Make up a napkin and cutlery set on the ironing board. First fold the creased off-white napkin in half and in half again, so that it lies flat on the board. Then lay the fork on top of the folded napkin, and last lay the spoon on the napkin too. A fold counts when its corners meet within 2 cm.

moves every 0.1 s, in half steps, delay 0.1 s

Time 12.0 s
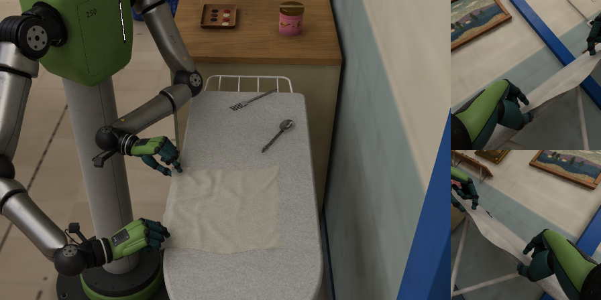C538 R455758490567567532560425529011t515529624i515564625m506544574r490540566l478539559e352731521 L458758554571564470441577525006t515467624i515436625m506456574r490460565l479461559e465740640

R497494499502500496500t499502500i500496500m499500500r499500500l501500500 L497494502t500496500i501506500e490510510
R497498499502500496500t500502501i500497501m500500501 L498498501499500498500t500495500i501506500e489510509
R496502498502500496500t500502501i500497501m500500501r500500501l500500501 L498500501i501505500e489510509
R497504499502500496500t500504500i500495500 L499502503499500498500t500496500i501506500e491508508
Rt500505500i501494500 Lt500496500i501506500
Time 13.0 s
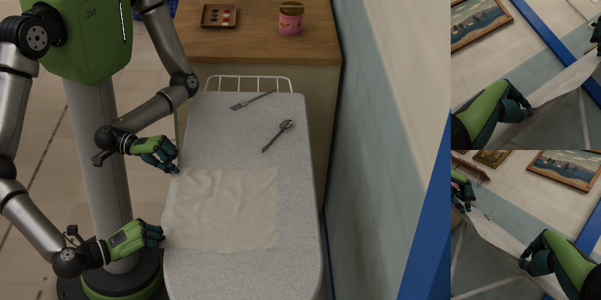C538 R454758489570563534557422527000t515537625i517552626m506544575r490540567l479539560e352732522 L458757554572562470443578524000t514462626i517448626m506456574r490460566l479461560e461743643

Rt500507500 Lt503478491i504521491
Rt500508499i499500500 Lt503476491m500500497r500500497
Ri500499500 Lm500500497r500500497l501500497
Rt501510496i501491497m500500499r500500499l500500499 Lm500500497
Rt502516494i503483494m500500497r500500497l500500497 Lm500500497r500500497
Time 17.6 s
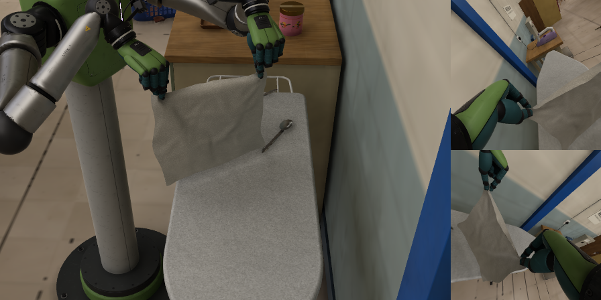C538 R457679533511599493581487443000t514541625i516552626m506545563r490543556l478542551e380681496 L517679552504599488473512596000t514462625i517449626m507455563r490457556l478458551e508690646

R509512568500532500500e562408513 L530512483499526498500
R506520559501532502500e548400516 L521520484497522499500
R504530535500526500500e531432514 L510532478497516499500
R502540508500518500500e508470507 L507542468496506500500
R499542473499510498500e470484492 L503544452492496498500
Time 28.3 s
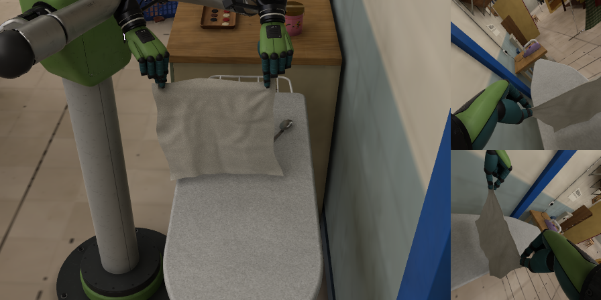C538 R456683550508599490560488421000t514541625i516552626m506545563r490543556l478542551e388638503 L520682547501599487496513599000t514461625i517449625m507455563r490457556l478458551e512676651

R499518539e532472523 L502520540e505526534
R500528528 L501528527
R500540500 L500540500500498500500
R497544474500500500500 L500546475497496499500
R495544450499500498500 L496546449495494498500
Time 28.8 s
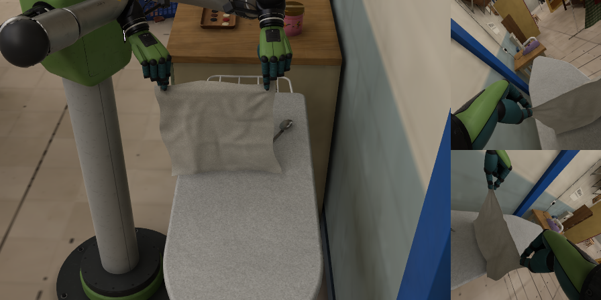C538 R456690556507599490560488421000t514541625i516552626m506545563r490543556l478542551e396634507 L520690553501599486495514599000t514461625i517449625m507455563r490457556l478458551e513682659

R495542434498500497500 L497542437490492499500
R494538425496500498500 L496538429487488498500
R495530422496500498500e425536474 L497530426487486498500
R494524421e423532477 L496524424486486496500
R494518421496500498500e423532482 L496518424485484497500
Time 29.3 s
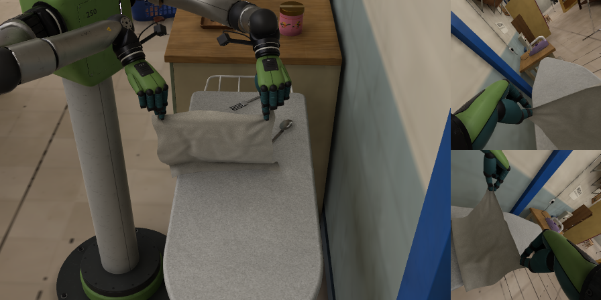C538 R455700538509599488560485422000t514541625i516552626m506545563r490543556l478542551e382645499 L519700534504597477486523596000t514461625i517449625m507455563r490457556l478458551e509688649

R496518420496500498500e426534487 L494518425485482497500
R496520420496500498500e431534491 L495520427484482495500
R495532422496502498500e439534493 L495532427483482494500
R494544425495504496500e449536495 L496544429483480494500
R495558427495506496500e457538497 L495556431482476492500
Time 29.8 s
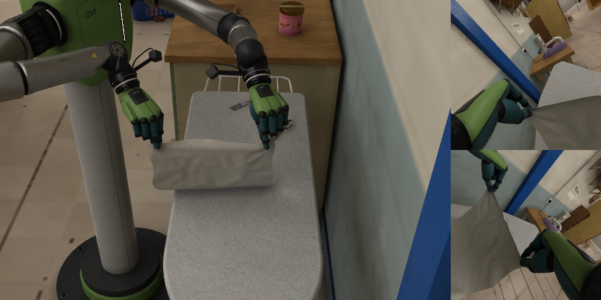C538 R454707517511598485559481422000t514541625i516552626m506545563r490543556l478542551e364653496 L518706514512593464472537588000t514461625i517449625m507455563r490457556l478458551e502693636

R494568430495506496500e467536498 L494566432481474490500
R496568436496506498500 L494566441481476490500e456532458
R496560445496506498500 L495558450483480491500e466514464
R496544461496504498500 L499538466489486493500e474506471
R495528475 L499524478493492495500e479506480
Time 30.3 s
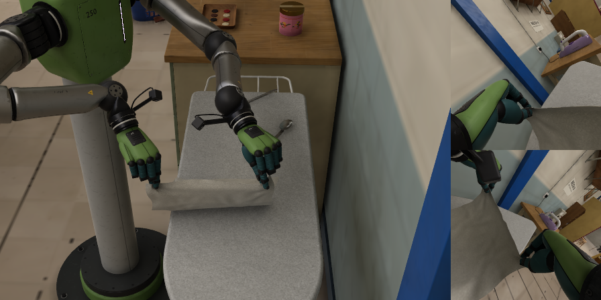C538 R453723501513597481555477419000t514541625i516552626m506545563r490543556l478542551e357662495 L516722498526585454458553574000t513461625i517449625m507455563r490457556l478458551e491701624

R498514488499502498500 L500512491e490504490
L501506497497498499500e496502498
R499500498
hold
hold
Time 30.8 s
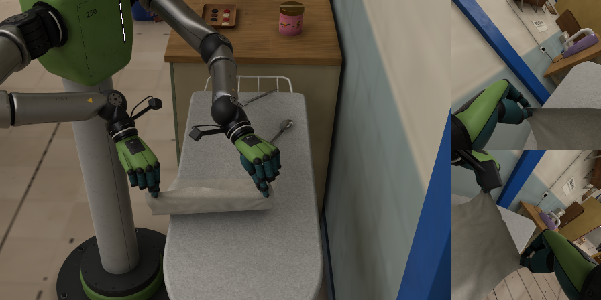C538 R453726499514597481554476419000t514541625i516552626m506545563r490543556l478542551e356663495 L516724495529583453457555571000t513461625i517449625m507455563r490457556l478458551e488701622

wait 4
R499492507 L502490508503502501500e517484509
R503480517501498502500 L505478520506506503500e534466520
R507464533 L510462538512512505500e548454535
R509450548502496503500 L513450550516516505500e554446547
R511436560505494504500 L514436566520520507500
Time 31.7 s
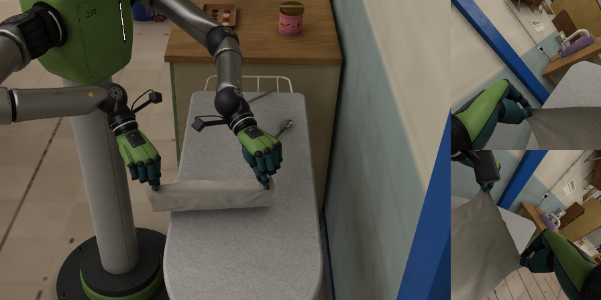C538 R453721502513597481555477419000t514541625i516552626m506545563r490543556l478542551e357662495 L517720500525586455459551576000t513461625i517449625m507455563r490457556l478458551e494696626

R513426567505494504500 L515428574524524509500
R512426569505494504500 L516424576525526511500
R513428567505494504500e542454509 L516426573524526509500
R513438550505496504500e534456508 L515436558518522508500
R510454529504496502500e520470507 L513452539513518506500
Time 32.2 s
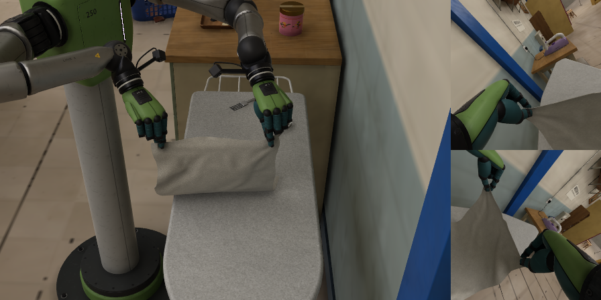C538 R457703520511598486560482422000t514541625i516552626m506545563r490543556l478542551e366652496 L521702519511595470473532591000t513462625i517449625m507455563r490457556l478458551e507679640

R506478499 L509474508
R506496474 L504496482498500501500
R503518452497500499500 L502518460492490498500
R502536439496502498500 L502536446486486496500
R501552433496504498500 L499550438484482495500
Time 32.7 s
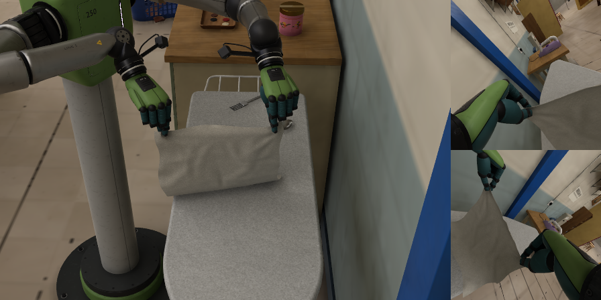C538 R459698518511599487561483423000t514541625i516552626m506545563r490543556l478542551e366650497 L523698520508596472477529593000t514461625i517449625m507455563r490457556l478458551e507676639

R501564433496506498500 L498560436482478492500
R499572434495506496500 L498568436481476490500
R498578432495506496500e480532497 L498572436479478491500
R498576436495506496500e487526498 L498570439481480490500e455538450
R499564445496506498500e492524498 L499560450483482491500e457520453
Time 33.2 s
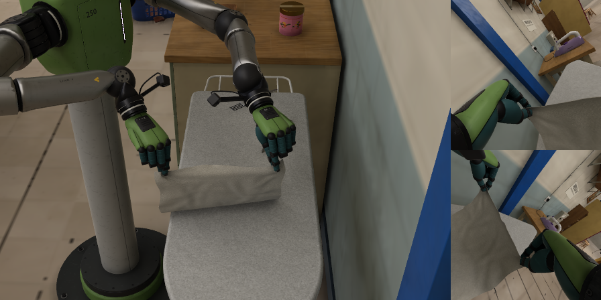C538 R459714501512598483557479421000t514541625i516552626m506545563r490543556l478542551e360659495 L523714502520589459462546581000t513461625i517449626m507455563r490457556l478458551e498688627

R499548462496504498500e495518498 L498540464487486494500e466514464
R498532476 L499528478493492495500e475512475
R498516488499502498500 L501512490496496498500
hold
L500500500
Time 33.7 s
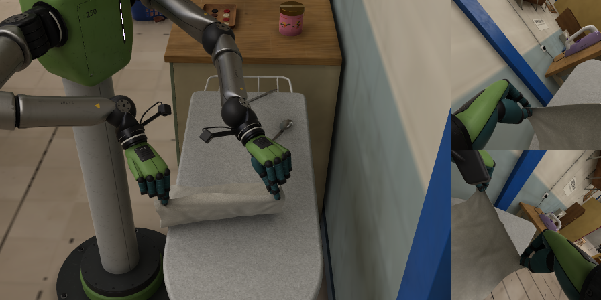C538 R459725491513597481554476419000t514541625i516552626m506545563r490543556l478542551e359663495 L523724493529584453457555572000t514461625i517448626m507455563r490457556l478458551e490691618

hold
hold
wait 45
R500500512497500499500 L502500512500502500500e515494514
R500502525496502498500 L501502527502504499500e529494532
R502504547494502497500 L504506551503508501500
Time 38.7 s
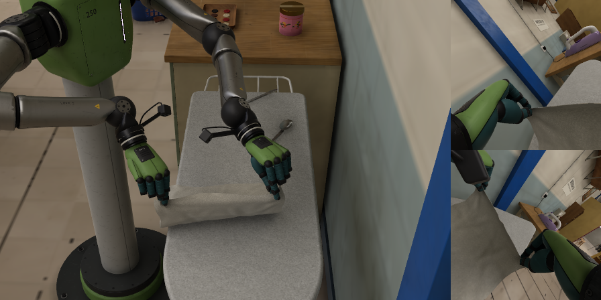C538 R459725492514597480554475419000t514541625i516552626m506545563r490543556l478542551e360663495 L522724494528583453457555572000t513460625i516448626m507455563r490457556l478458551e491691619

R499508563490500494500 L505512569504512502500
R501518578489498493500 L507524586504514502500
R501532582488498491500e566518499 L505534594504518502500
R503546581486498492500 L507550593501522502500
R502556577486496492500 L507560588501522502500
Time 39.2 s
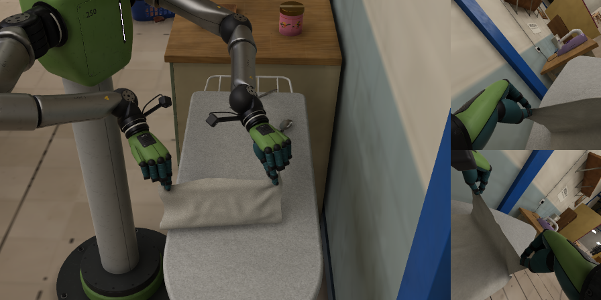C538 R459730509520594471552465422000t514541625i516552626m506545563r490543556l478542551e371666495 L523729513523585452465553578000t513460625i516448626m507455563r490457556l478458551e504693640

R503566574490496494500 L506566584501524502500
R502570572493498495500e586558522 L506568579500524500500
R502566568493498495500e580558528 L508566571500520500500
R501556562495500496500e568556530 L504560564501516502500t503478492
R500544548496500498500e553548528 L504544551501512502500
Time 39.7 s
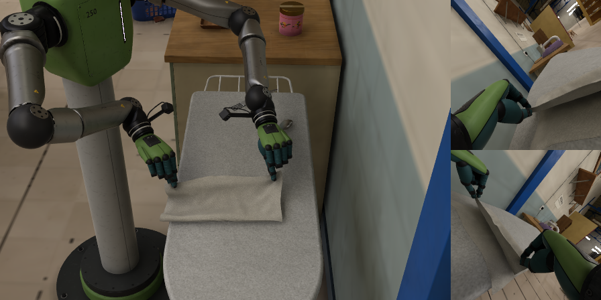C538 R461746529526589463552455427000t514541625i516552626m506545563r490543556l478542551e393680499 L525746534512585449481553583000t514460625i516448626m507455563r490457556l478458551e509698661

R501530538496500498500e538536522 L504532539
R500518525 L503520526500502500500
R502510515 L500512516
R500506504 L502504508
hold
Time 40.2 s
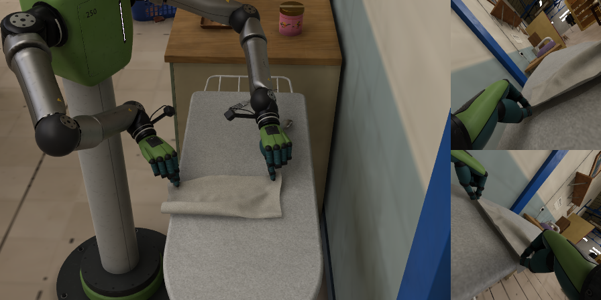C538 R461754538528588461550452428000t514541625i516552626m506545563r490543556l478542551e403689504 L525753543509585448486552584000t514460625i516447626m507455563r490457556l478458551e510700669

R500500500 L500500500
hold
hold
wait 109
R498490492 L501490493500498500500
R497478483501500502500 L499478482500496500500
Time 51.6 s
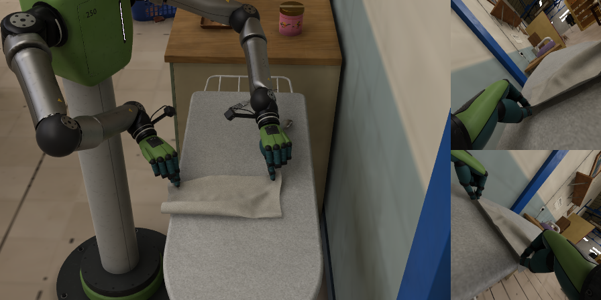C538 R461754538528588461550452428000t514541625i516552626m506545563r490543556l478542551e403689505 L525754544509585448486552584000t513460625i516447626m507455563r490457556l478458551e510700669

R497460470504500502500 L496460468500490500500
R499446457506500503500e454444471 L498446455500486500500
R497434442507502505500e436432468 L496434440500484500500e499480450
R497430430508502507500e420432469 L495430427500482500500
R496434424509502508500e410440475 L495434418499480498500
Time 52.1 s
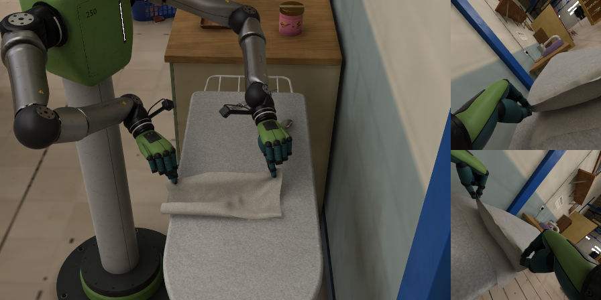C538 R460742529525590464551456426000t514541625i517552626m506545563r490543556l478542551e392678499 L524742534514585450477552582000t513459625i516447626m507455563r490457556l478458551e510697661

R497444419511502507500e408450483 L494444413499480498500
R498456411511502507500e409460490 L496454408497478499500
R498470407511500507500e416474495 L495468406497478499500
R500490410511498507500e428486499 L495486411498478497500
R500508415510496506500e445496501 L495500418498478497500e441498405
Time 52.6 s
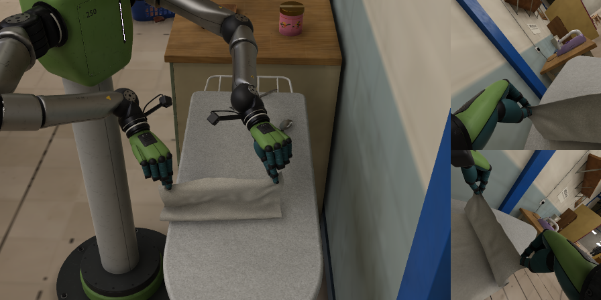C538 R459729507518595473553467422000t514541625i517552626m506545563r490543556l478542551e368666494 L523728510523585452463553576000t513460625i516447626m507455563r490457556l478458551e502695637

R498530436505496504500 L493518444496480498500e450498427
R498542464500496500500 L496526472496484498500
R500548504495496496500 L501532511
R499546539490498494500 L503536542502502499500
R500536573486500492500 L508534574503514501500
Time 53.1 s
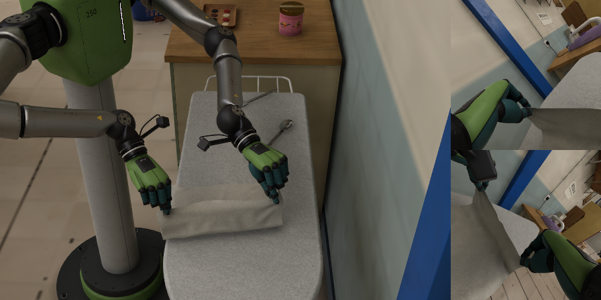C538 R459736494518596477556471423000t514541625i516552626m506545563r490543556l478542551e361668495 L522733498532583455453555569000t513460625i516447626m507455563r490457556l478458551e491696623

R501526591488502491500e570528502 L508532590504526502500
R502522600489504493500e586530506 L509532601504532502500
R504520599489504493500e595538513 L508532599504534502500
R502526593492502493500e593544518 L508536595503534501500
R502530584493502495500e588548526 L507536586501532502500
